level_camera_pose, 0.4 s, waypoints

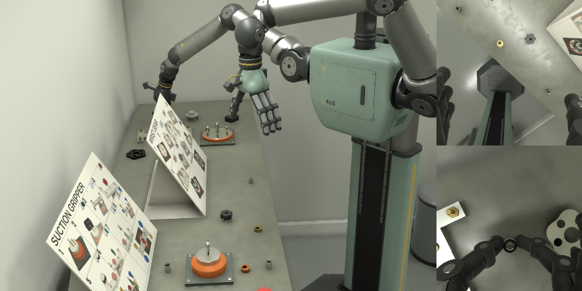R -303 772 2058, -33 93 14, 27 -5 96, 11, tips 0 -15 145, 23 81 144, 0 14 147, -23 81 144. L 67 501 1273, 0 100 0, -66 0 75, 126, tips 0 76 145, 23 -74 147, 0 -74 147, -23 -74 147. Base. Camera 826, -2 41 91, 100 5 0
R424693765467593514527495596011t500500500i500500500m500500500r500500500 L517625568500600500434500575126t500500500i500500500m500500500r500500500 B500500500

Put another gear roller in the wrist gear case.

R457690740469594515533495594000t500507497m500490496
